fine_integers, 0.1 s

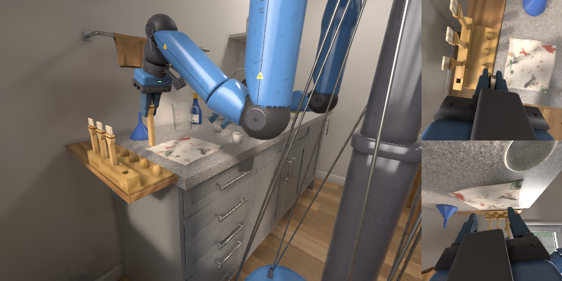R 443 -78 1009, 21 71 -68, -98 15 -16, 69. L 433 261 1100, 42 0 -91, 2 -100 0, 17. Base. Camera -110 573 1199, 64 -70 -31, -74 -68 1
44348,-7810,100893,-16110,17443,5298,6886,43268,26052,109955,30661,264,6799,1733,0,0,0

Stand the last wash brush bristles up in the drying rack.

43381,-9186,100383,-17067,18359,4393,6886,41884,28650,109830,30705,281,6775,31,5,8,3
